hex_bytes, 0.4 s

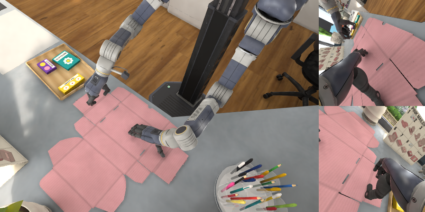R -184 760 469, 1 100 2, -62 2 -78, 29, tips 16 17 107, 16 77 107, 6 44 74, -10 40 66, -21 39 60. L 40 806 285, -21 95 -21, 74 2 -67, 96, tips 15 37 105, 22 -130 107, 5 -130 108, -13 -131 105, -30 -124 84. Base. Camera 1554, 10 86 51, 99 -11 0

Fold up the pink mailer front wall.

6039D684D8D780C7EEB3E8008008008008008008008008008008008008008008008008008008008008000008008008007FE8007F4800800800800800800800800800800800800
